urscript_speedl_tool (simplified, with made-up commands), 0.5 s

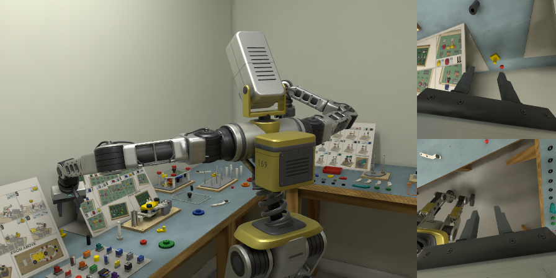R 342 308 1728, 0 100 0, 62 0 78, 33. L -527 514 1336, -22 88 41, -87 1 -49, 49. Base. Camera 629, 0 19 98, 100 2 0

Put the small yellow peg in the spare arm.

right: speedl(in_tool([0.000, 0.000, 0.000, 0.00, 0.00, 0.00]), a=5)
right: rq_move(179)
left: speedl(in_tool([-0.020, 0.050, 0.134, 0.00, 0.00, 0.00]), a=5)
left: rq_move(142)
set_base([0.000, 0.000, 0.000])
